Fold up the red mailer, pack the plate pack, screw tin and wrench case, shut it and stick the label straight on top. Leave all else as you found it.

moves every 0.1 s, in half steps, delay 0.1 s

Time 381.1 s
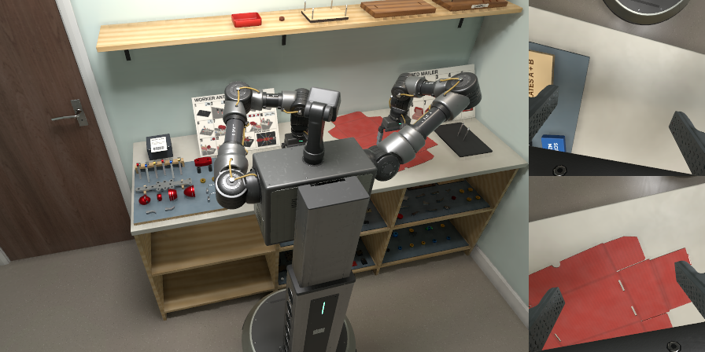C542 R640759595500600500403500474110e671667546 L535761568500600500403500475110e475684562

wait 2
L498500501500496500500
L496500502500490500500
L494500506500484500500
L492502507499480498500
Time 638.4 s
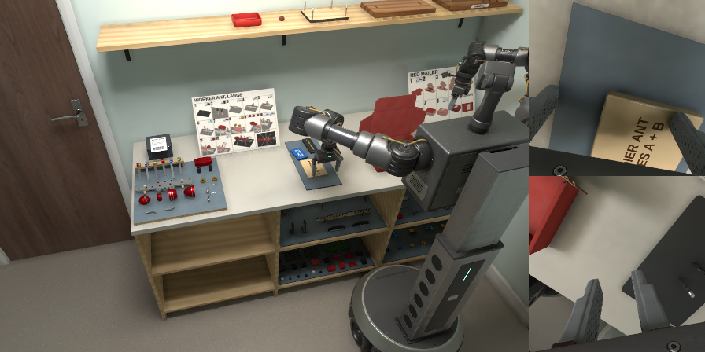C542 R726752656490600498548507588030e780671620 L572805597499600499404498472110e537706559

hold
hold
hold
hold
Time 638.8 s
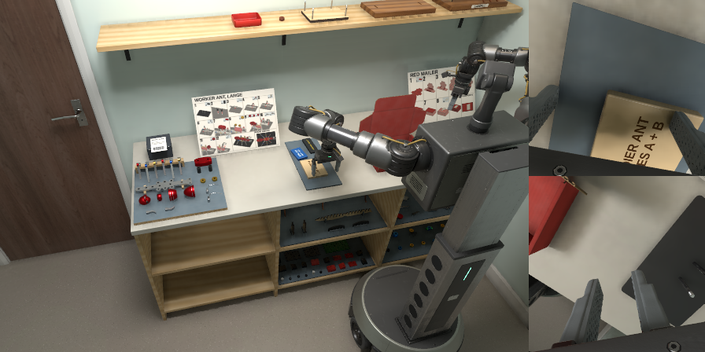C542 R726752656490600498548507588030e780672620 L572805597499600499404499472110e537706559

L500498500
L500494500
L499488503
L492486507
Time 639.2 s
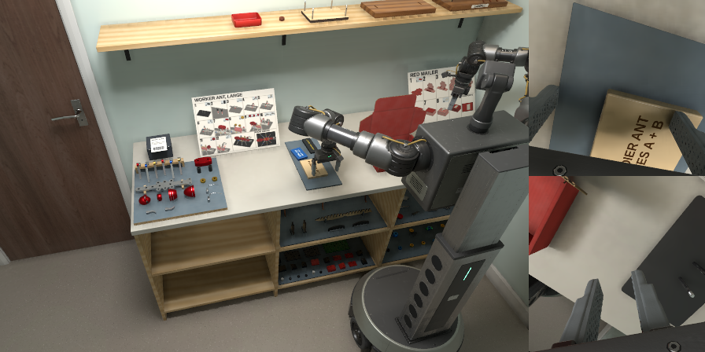C542 R726752656490600498548507588030e780672620 L572804598499600499404499472110e537706559

L484486513
L477490520500502500500
L472492524
L471494525502502499500
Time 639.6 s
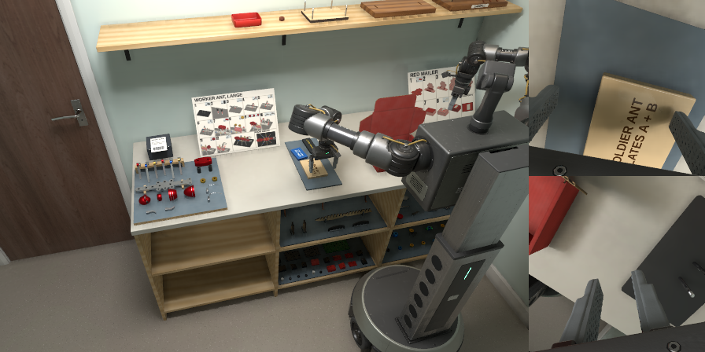C542 R726752656490600498548507588030e780672620 L568802601499600499404499473110e537704558

L471494525502502499500
L471498523
L476502518500502500500
L482506512
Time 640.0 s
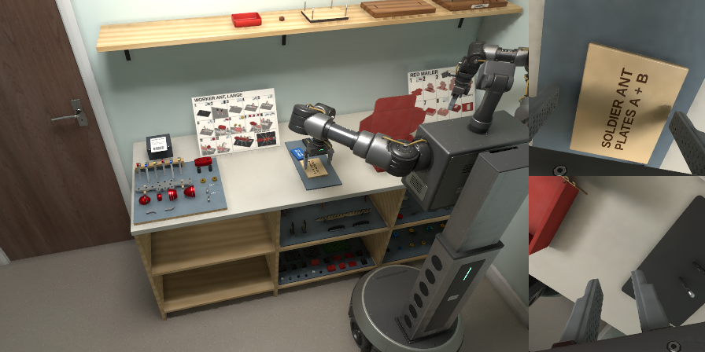C542 R726752656490600498548507588030e780672620 L562801606500600500404500474110e537704558

L489508509500502500500
L496506505
hold
hold
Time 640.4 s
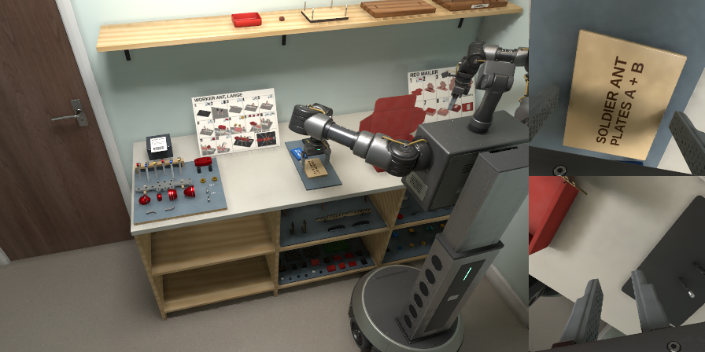C542 R726752656490600498548507588030e780672620 L560802607500600500403500475110e537705559

L500500500
L498504501
L497508504
L497510504
L498510501
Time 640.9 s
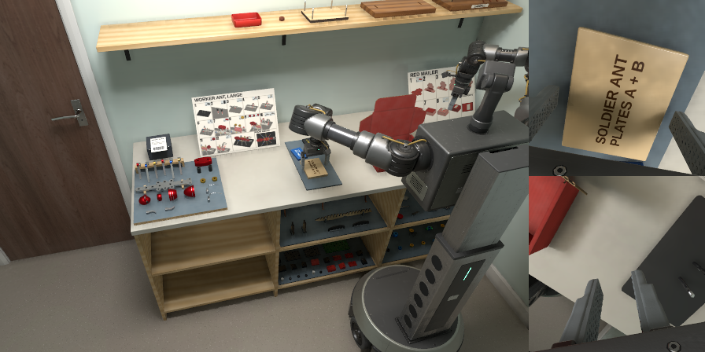C542 R726752656490600498548507588030e780672620 L560803608500600500403500475110e537705559

L502510499
L502512499
L500512500
L500512500
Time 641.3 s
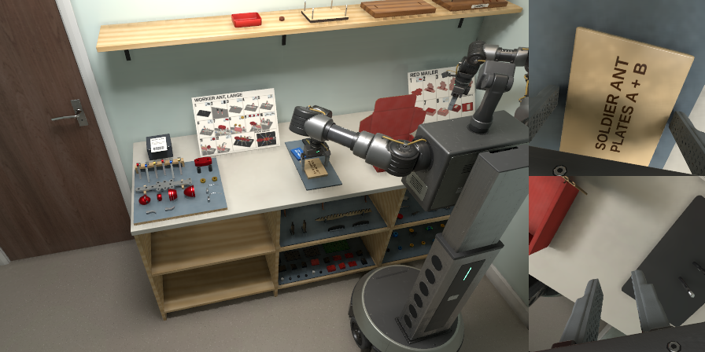C542 R726752656490600498548507588030e780672620 L560806608500600499403500475110e538707560

L500510500
L500506500
L500502500
hold
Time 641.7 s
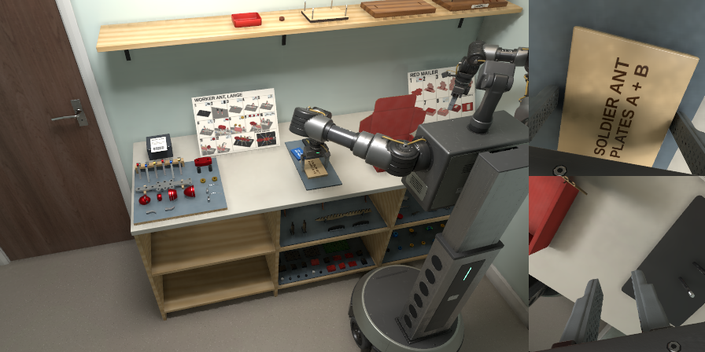C542 R726752656490600498548507588030e780672620 L560808608500600500403500475110e538708560

hold
L500500500500500500474
hold
hold
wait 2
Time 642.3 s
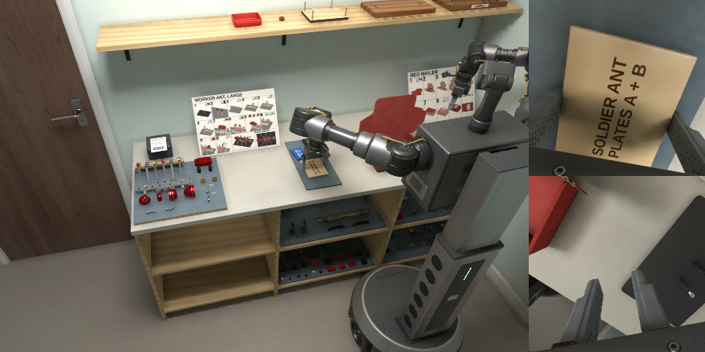C542 R726752656490600498548507588030e780672620 L560808608500600500403500475100e538708560

hold
L502484499e499486498
L504470498
L508456498500504500500
L520450498500510500500
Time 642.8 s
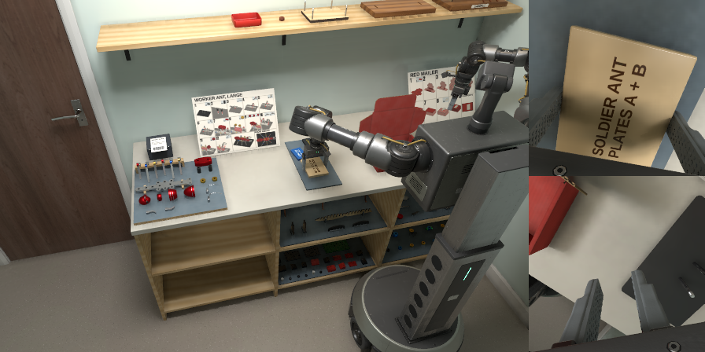C542 R726752656490600498548507588030e780672619 L560805608500600500403500475100e538706560

L532450500500516500500
L541456500500522500500
L547458499500526500500e515466515
L551458497500530500500
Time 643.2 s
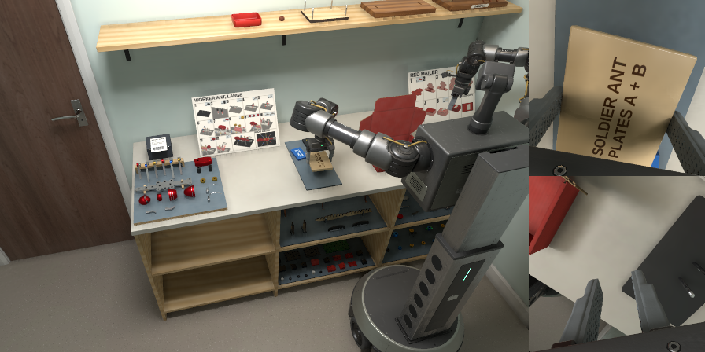C542 R726752656490600498548507588030e780672619 L566795608500600500401500485100e538700560

L554464495499532498500
L557470496499534498500
L557472500500534500500
L557470505500534500500
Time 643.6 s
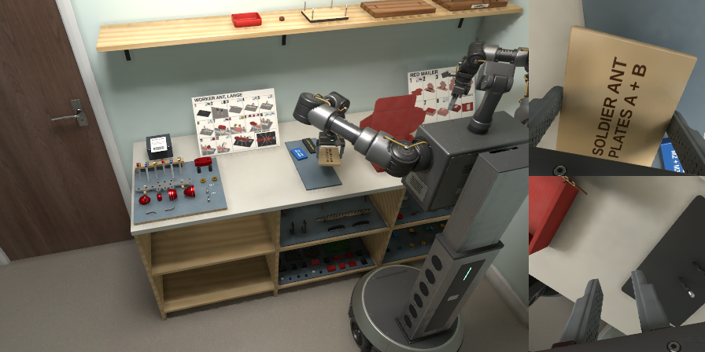C542 R726752656490600498548507588030e780672619 L577788607500600500400500508100e542694564

L558474507500534500500
L558478507500534500500
L555484509500534500500
L551488510500534500500e536482533
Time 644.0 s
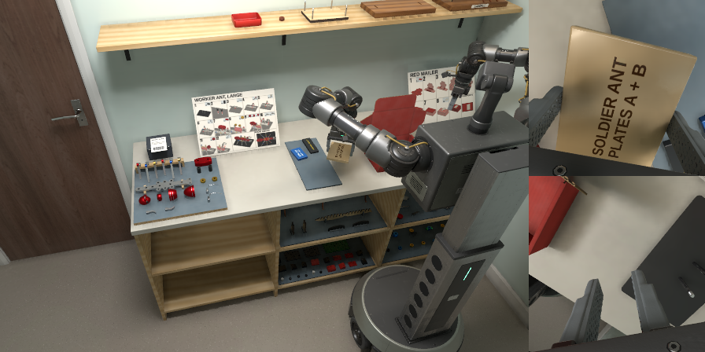C542 R726752656490600498548507588030e780672619 L589782608500600500406500533100e548691570

L552492512500534500500
L552496512500532500500
L555498513499534498500
L553494514499534498500
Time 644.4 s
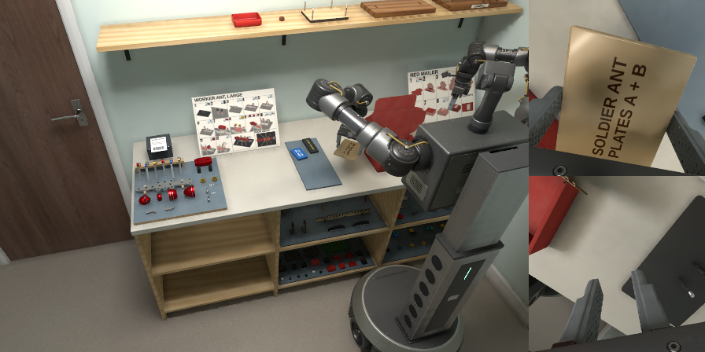C542 R726752656490600498548507588030e780672620 L602781611500600500418500558100e558688579

L554494516500534500500
L554496516501534502500
L556498515500534500500
L558498514500534500500e548492529
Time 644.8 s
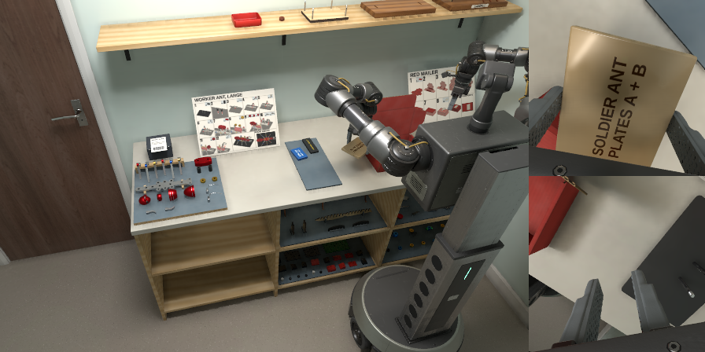C542 R726752656490600498548507588030e780672620 L612780614500600500433500574100e565687584

L561498515502532499500
L563500520502530499500
L565502523500526500500
L569504526500526500500
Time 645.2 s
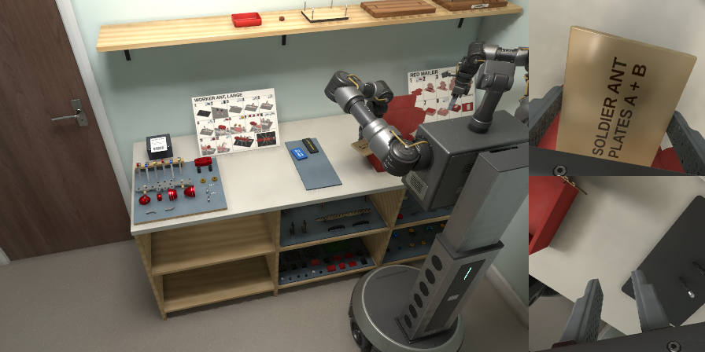C542 R726752656490600498548507588030e780671620 L625780617500600500452500588100e576687590

L575506527500524500500e575502527
L577510528500520500500
L575512527502516499500
L571516525502514499500
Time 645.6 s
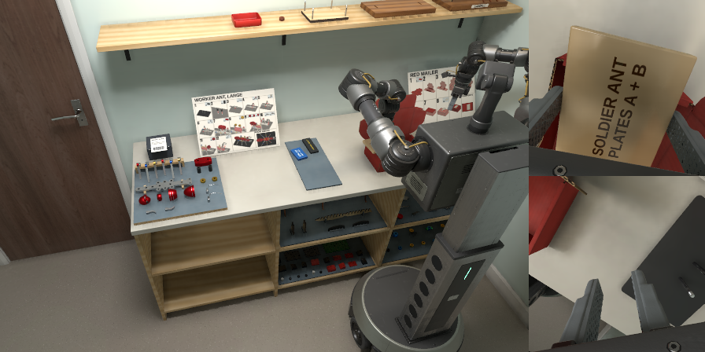C542 R726752656490600498548507588030e780672619 L640782623500600500468500595100e591688596

L559520520502512499500
L548522517500510500500
L532526512
L516528507
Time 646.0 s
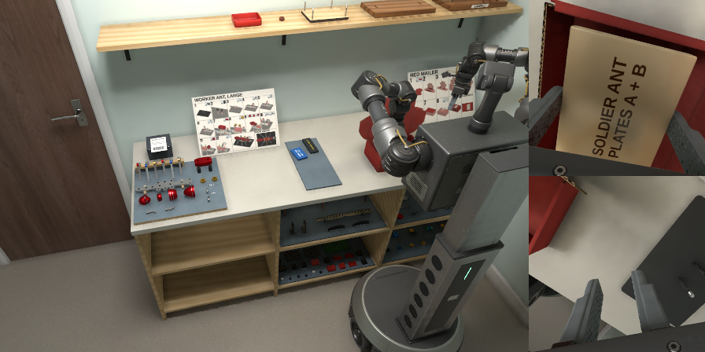C542 R726752656490600498548507588030e780672619 L653786627500600500477500597100e604692599

L505516504e511506503
hold
L499498498
hold
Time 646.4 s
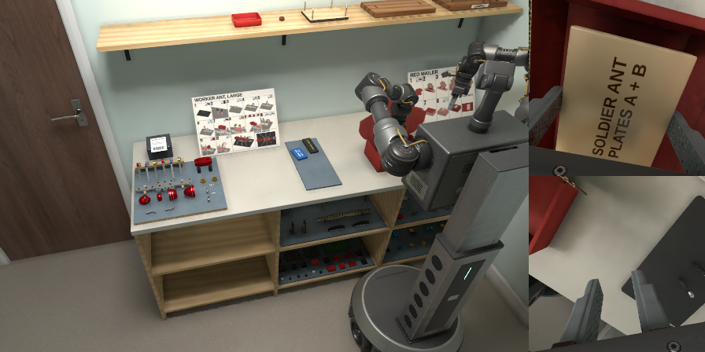C542 R726752656490600498548507588030e780671620 L655790628500600500477500597100e607694600

L500500500
L499508498
L498516496
L499524498
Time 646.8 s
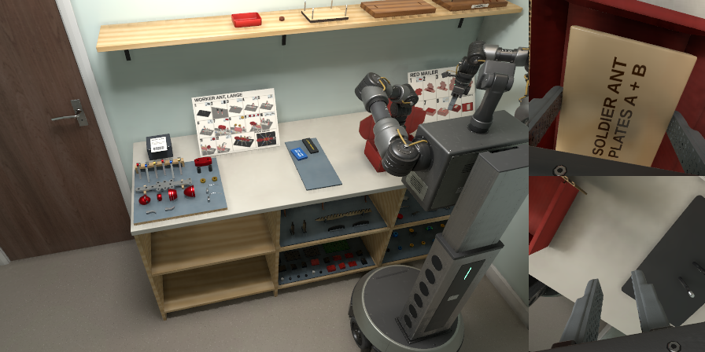C542 R726752656490600498548507588030e780671620 L655791628500600500477500597100e607695600

L500530500
L503534501
L500538500
L498534501
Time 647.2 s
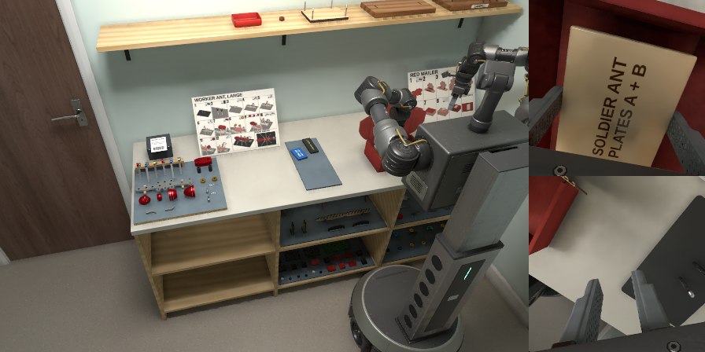C542 R726752656490600498548507588030e780671620 L655797628500600500477500597100e608699601

L498532501
L500524500
L501518497
L502510499
